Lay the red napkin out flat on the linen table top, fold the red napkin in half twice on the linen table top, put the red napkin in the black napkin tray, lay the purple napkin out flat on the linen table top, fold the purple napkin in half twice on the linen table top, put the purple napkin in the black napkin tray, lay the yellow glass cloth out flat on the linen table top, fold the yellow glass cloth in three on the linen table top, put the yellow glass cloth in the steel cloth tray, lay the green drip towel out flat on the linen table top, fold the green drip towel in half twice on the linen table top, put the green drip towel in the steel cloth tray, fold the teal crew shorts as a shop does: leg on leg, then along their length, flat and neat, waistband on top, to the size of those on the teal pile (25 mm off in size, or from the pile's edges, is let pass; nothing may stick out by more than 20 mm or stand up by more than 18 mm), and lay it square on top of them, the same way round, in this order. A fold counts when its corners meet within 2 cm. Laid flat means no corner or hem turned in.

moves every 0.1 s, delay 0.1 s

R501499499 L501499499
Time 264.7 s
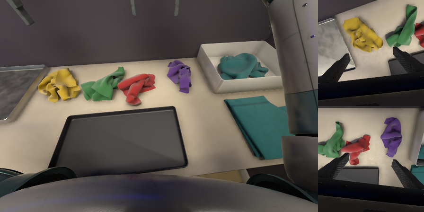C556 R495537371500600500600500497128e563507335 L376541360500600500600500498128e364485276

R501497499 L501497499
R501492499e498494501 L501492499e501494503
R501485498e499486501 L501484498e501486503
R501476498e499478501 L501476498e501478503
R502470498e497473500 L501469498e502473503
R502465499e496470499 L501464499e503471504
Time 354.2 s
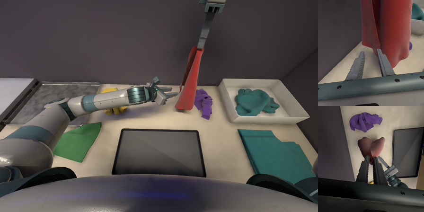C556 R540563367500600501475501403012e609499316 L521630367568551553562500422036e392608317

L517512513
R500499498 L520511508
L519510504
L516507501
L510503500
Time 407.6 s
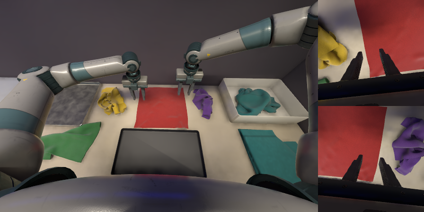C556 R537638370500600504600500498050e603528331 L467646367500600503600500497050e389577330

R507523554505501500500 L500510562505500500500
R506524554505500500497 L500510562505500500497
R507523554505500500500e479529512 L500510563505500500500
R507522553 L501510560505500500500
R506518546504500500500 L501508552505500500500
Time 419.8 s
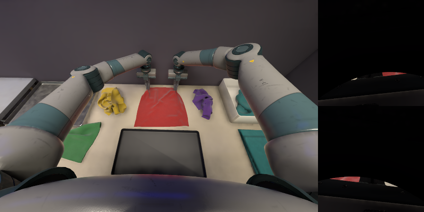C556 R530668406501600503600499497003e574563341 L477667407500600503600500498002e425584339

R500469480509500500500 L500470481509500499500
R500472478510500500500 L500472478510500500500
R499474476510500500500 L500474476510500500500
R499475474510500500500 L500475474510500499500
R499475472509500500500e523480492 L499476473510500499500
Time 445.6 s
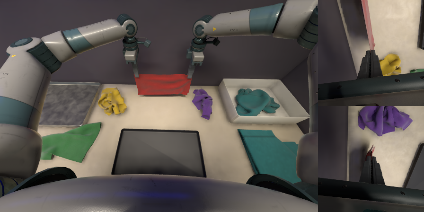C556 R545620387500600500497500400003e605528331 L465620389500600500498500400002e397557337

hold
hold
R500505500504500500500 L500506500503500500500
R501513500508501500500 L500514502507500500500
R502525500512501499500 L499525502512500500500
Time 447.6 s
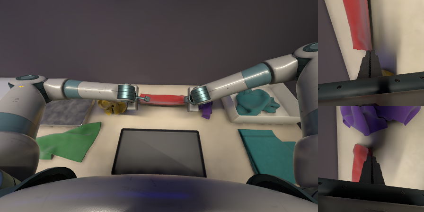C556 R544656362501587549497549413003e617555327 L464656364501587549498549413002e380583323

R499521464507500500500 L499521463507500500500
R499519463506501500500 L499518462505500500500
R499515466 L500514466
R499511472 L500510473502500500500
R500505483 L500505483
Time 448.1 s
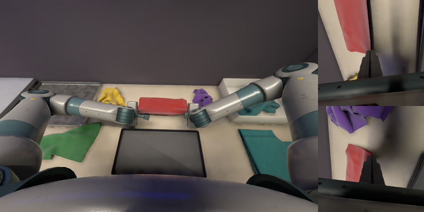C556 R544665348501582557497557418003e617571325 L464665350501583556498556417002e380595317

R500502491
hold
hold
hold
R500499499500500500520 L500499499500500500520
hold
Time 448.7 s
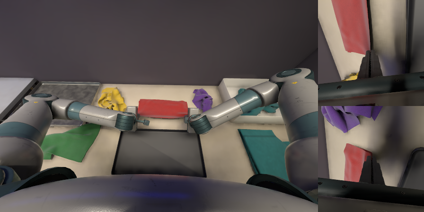C556 R544666343501582557497557418003e616574324 L464666346501582557498557418002e380598315

hold
hold
hold
hold
R499495495e497495503 L500495495
R499489490 L499489490
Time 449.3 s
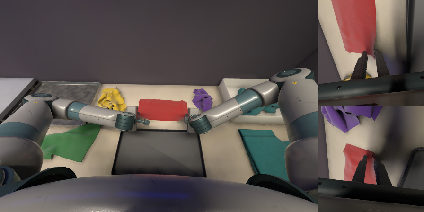C556 R544666343501582557497557418023e616574324 L464666346501582557498557418022e380598315

R499482484 L499481484
R500476481500499499503 L499475481500500500503e501493506
R499473483497496498500 L500472483497498499500
R499471488494492497505e509474500 L500471488494495499506
R498472493490488496500 L500472493490491498500
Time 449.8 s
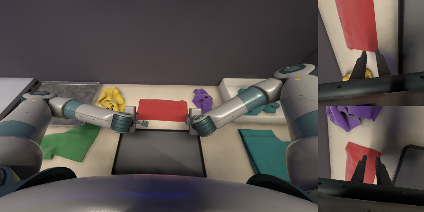C556 R543658338501583556499556417031e616571325 L464658340501583556499556417030e380596317

R498473496488484495506e516460495 L500474495488489498506
R498474497486482495500 L500474497486488497500
R498473497486482495505 L501475498485488497505
R498473499486482495500 L502474500485488497500
R498474501486482495505 L503475501485488497505
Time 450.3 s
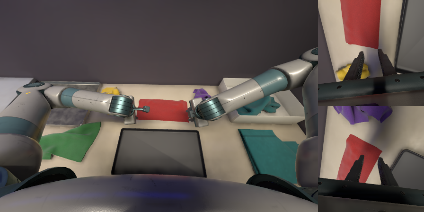C556 R543647336496591540523540411042e621554324 L463647338497592540515540409041e381589322

R498475504485482495500 L503475503486487497500
R498475507485482495506e495450498 L503476505486487496506
R498475510485481495500 L504476509486487496500
R498476513486481495505 L504476513485488496505
R499477516486482495500 L505477517485488497500
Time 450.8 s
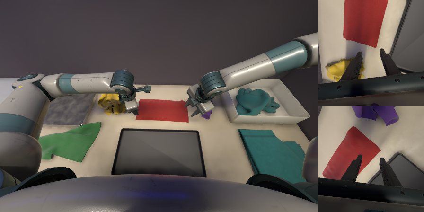C556 R542638339496598519548519415058e621534323 L465638341497598519533519408057e383582325

R499478519486482495503 L506477520486488497503
R499480519488485496500 L506480519488490497500
R499485516490488497500 L505485516491492497500
R499490510494492498500 L503490510495495498500
hold
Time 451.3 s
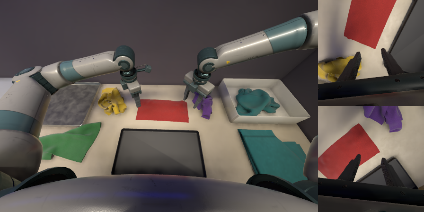C556 R542630346499600501567501425061e615524324 L467630348499600501547501412060e386577328

hold
L500499500500500500500
hold
hold
L500499499
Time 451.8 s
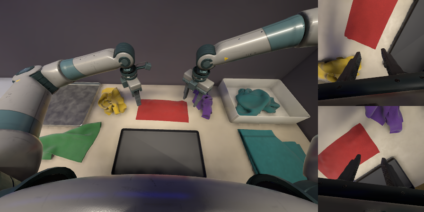C556 R542629347500600500569500427061e614524324 L467629349500600500548500412060e386576329

hold
L500499499
R500499498500499500500e499499500 L500499502500503500500
R500500496500497500500 L500499507500508500500
R500501494500494500500 L501500512500514500500
R499502492500492500500 L502500517500518500500
R497503491500491500500 L503501519500521500500
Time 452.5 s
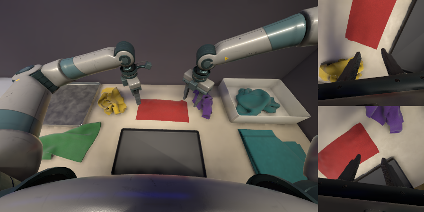C556 R542629347500600500571500429061e614523324 L467629351500600499541500409060e387576329

R496504491500490500500 L504501520501522500500
R494504491500490500500 L504502519501523500500
R494504492500490500500 L505502518501523500500
R493505492500490500500 L505503517500522500500
R492505493500490500500 L506504517500522500500
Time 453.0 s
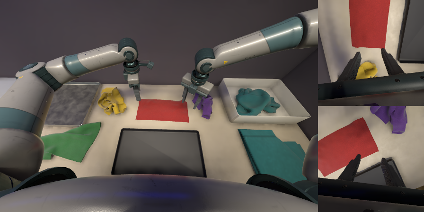C556 R540631343500600500580500440061e613524325 L469630360500600500511500401060e390574331

R491506493500490500500e491503506 L507504516501522500500
R490506494500490500500 L508504515501523500500e510496506
R490507494500490500500 L508504514501523500500
R490506495500491500500 L508505513501523500500
R490507495500491500500 L509506512500523500500
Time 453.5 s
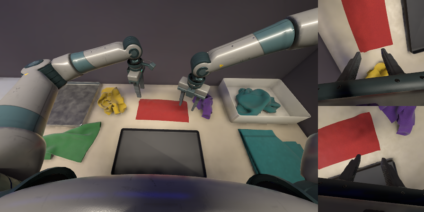C556 R537634341500600500588500452061e610525327 L471632367499600500479500402060e394573334

R489507496500491501500 L509506512500522500500
R488508496500490501500 L510506511500522500500
R488508497500490500500 L510507509501522499500
R488508498500490500500 L510507507501523499500
R488508498500491500500 L510507506501523499500
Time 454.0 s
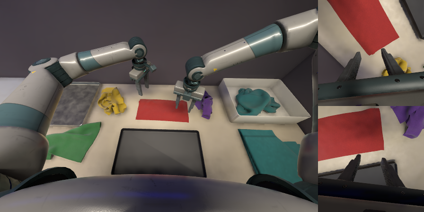C556 R532637340500600499593500464061e605528330 L475635372499600500448499414060e399573336

R487508499500491500500 L512507505500523500500
R486509499501492500504 L514508505500522500504
R485510500501493500500 L516509505500522500500
R483511500500493500500 L518511505501522500500
R481511500500493500500e480508510 L521512503501523500500
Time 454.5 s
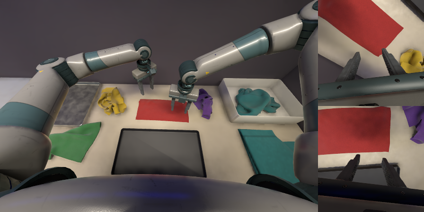C556 R527641340500600500597500476065e600531334 L480638374500600500424500435064e404574338

R480511500500493500500 L523514503501523500500
R478512500500493500500 L525515502500523500500
R477513501500494501503 L527517502500522500500
R476514502500494501500 L529517502500522500503
R475514502501493501496 L530517501501522500500
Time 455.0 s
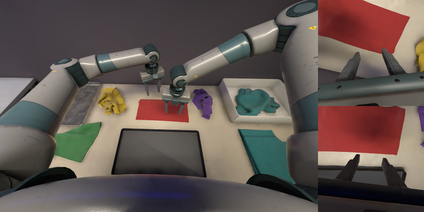C556 R518647340500600499599500486068e591535338 L490645376500600500407499464064e413576340

R474515502501493500500 L531518500501522499496
R474514503501493500500 L531517500501522499500
R477513502500494500500 L527515499500519499500
R482510502500496500500e481509505 L521512499500515500500
R489506501 L513507498500509500500
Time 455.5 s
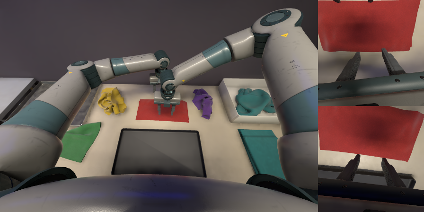C556 R508653341500600500600500495064e580541341 L503652377500600500400500494063e425579342

hold
hold
hold
L500499499
hold
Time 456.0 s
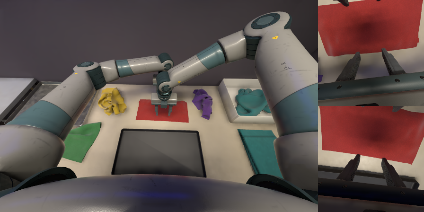C556 R505655342500600500600500497064e577542342 L506655377500600500400500502063e429580342

hold
R498509500 L500509498
R497520500 L500520497
R496532500 L501532497
R497536500 L501535498
R498533500 L500532498
R499525499 L500524498
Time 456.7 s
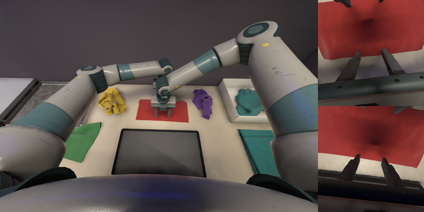C556 R504664342500600499600500497064e575549342 L506664376500600499400500502063e430585340

R500516499 L500516498
R500510498 L500510499
R500505499
hold
hold
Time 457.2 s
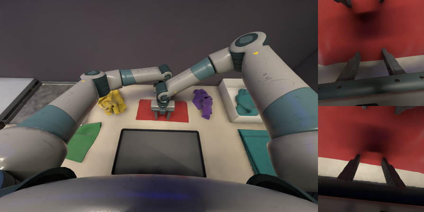C556 R504671342500600499600500497064e573555342 L506671376500600500400500502063e431589339

hold
hold
R500501497 L500500497
R499501494 L500500493e498499501
R499501489e497501500 L499500489
R499501484 L499500485e495501500
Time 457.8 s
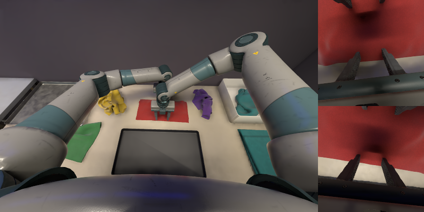C556 R504671342500600500600500497064e573555343 L506671375500600500400500502063e430589339

R499501482e497501500 L498500483
R500501482 L499501483e494506499
R500501484 L499500485
R500501487 L500501488
hold
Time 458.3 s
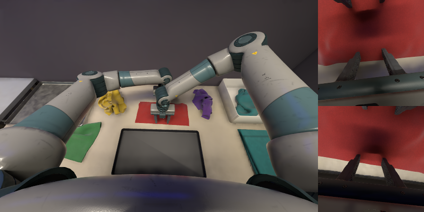C556 R504671336500600500600500497064e573555343 L506670369500600500400500502063e428589339

hold
hold
hold
R500501497500500500493 L500501498500500500493
hold
hold
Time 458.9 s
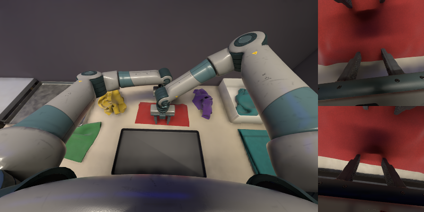C556 R504671335500600500600500497062e573555343 L506670368500600500400500502057e427589339

L499501499
R501501499499500500494 L499501499500500500494
hold
hold
R500501499500500500500
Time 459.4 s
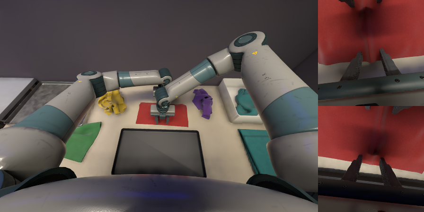C556 R504671335500600500600500497051e573555343 L506670368500600500400500502051e427589339

hold
R500501499500500500494 L500501499500500500493
hold
hold
hold
R501501499500500500493 L500501499500500500494
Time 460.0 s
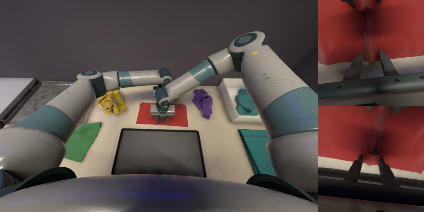C556 R503671335500600500600500497045e573555343 L506670368500600500400500502044e427589339

hold
hold
hold
R500501499500500500494 L500501500500501500494
hold
hold
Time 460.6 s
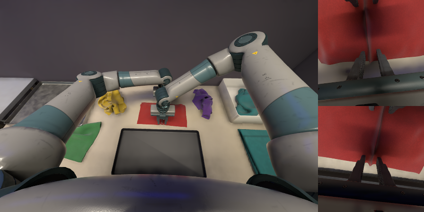C556 R504671335500600500600500497033e573555343 L506670368500600500400500502033e427589339

hold
hold
R500501499500500500493 L500501499501499500493
hold
hold
R501501499 L499501500500500500500
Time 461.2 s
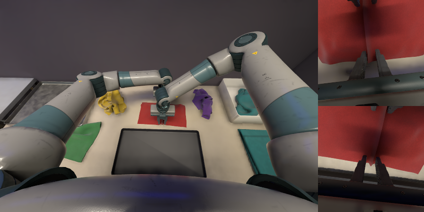C556 R503671335500600500600500497027e573555343 L506670368500600500400500502027e427589339

hold
R501501499500500500494 L500501500500500500494
hold
L500501499
hold
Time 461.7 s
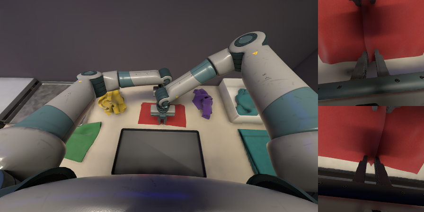C556 R504671335499600500600501497022e573555343 L506670368500600500400500502021e427589339

R501501499499500500493 L500501499500500500493
hold
hold
hold
hold
R501501499500500499494 L500501500500500500494
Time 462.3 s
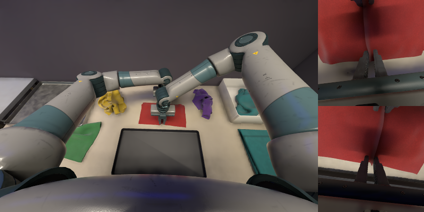C556 R504671335499600500600501498015e573555343 L506670368500600500400500502015e427589339

hold
hold
hold
R500501499500500500497 L500501499501500500497
hold
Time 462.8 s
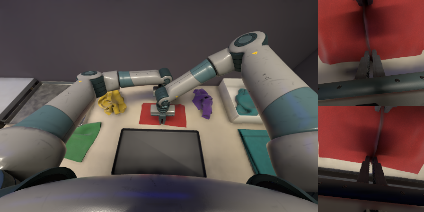C556 R504671335500600500600500498009e573555343 L506670368500600500400500502009e428589339

R500501499500500500504 L499501499501500500503
hold
hold
hold
R500501499500500500495 L500501500500500500495
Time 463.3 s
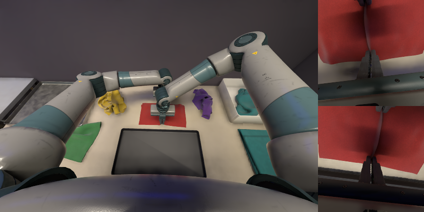C556 R504671335500600500600500498004e573555343 L506670368500600500400500502004e427589339

hold
hold
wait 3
R500497499e499497500 L499496500
R501492499 L500491500
R501484499 L500484499
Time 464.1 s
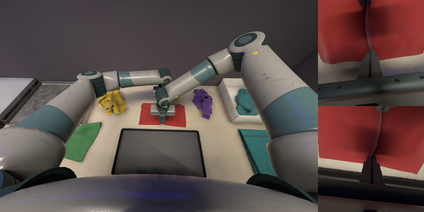C556 R504671335500600500600500498002e573555343 L506671368500600500400500502002e427589339

R502477499 L501477499
R502471499 L501471499
R502467499 L501467500
R502463499e507470498 L501462500
R502458499 L501458500
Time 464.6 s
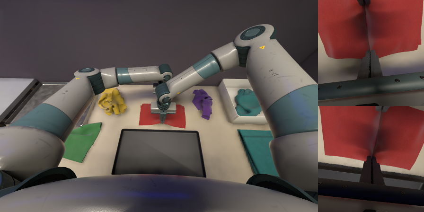C556 R504663334500600500600500498002e575549342 L506663368500600501400500502002e426585340

R502454498 L502454500
R503452498 L502453499
R505453498 L503453500
R507454499 L505453501
R511453501 L509452503
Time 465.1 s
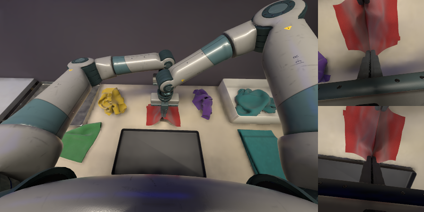C556 R505644334500600500600500498002e579534340 L507644369500600501400500502002e426575343

R517451505e525466485 L515450506
R525451509 L523451510e528470508
R531455513 L530455513
R530463513 L530462513
R525472511 L525472511
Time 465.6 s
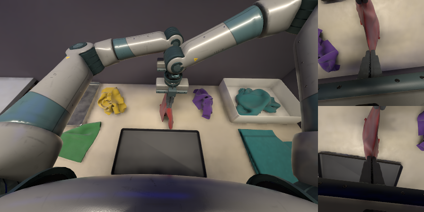C556 R513623337500600500600500498002e590519334 L514623372500600500400500502002e433562346

R516483507 L515483507
hold
L501496500
hold
hold
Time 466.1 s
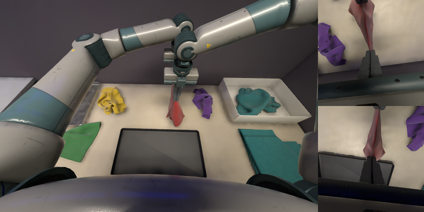C556 R520616340500600500600500498002e597516330 L520616375500600500400500502002e440557346

hold
hold
hold
Le500494500
Le499486500
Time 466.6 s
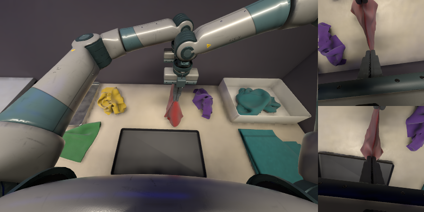C556 R520616340500600500600500498002e597516330 L520616375500600500400500502002e440557346

Le501480501
R494499500 L495499499e496482501
R485499501 L485499501
R471498504 L471498504
R455497507e458501515 L455497507
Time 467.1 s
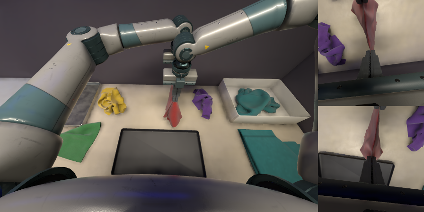C556 R518617341500600500600500498002e595516331 L519617375500600501400500502002e438551347

R443498508 L443498509
R437498509 L437497509
R436499509e440506513 L436498509
R435499509 L437498509e449499490
R436499509 L437498509
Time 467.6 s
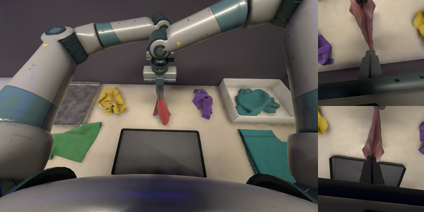C556 R497616344501600499600499498002e575517337 L498616379501600501400501502002e420552344

R436498509 L437497509
R439498509501501501500 L439498510499501500500
R444497508 L445498509
R457503506501501502500 L458503507500501502500
R477512503501500505500 L477512503500500505500
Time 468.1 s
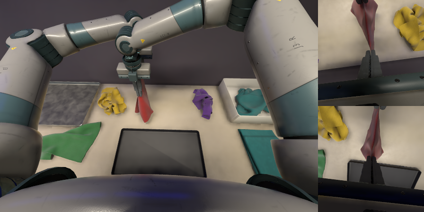C556 R471616348500600499600500497002e551521339 L472616383501600500400501503002e400551339

R496522500501500508500e509517505 L496523500500500508500
R511530499501500510500 L510530499500500510500e526509510
R519532499500500511500 L519533498501500511500
R523532498500500511500 L524531499501500511500
R527529497500500510500 L527529498501500510500
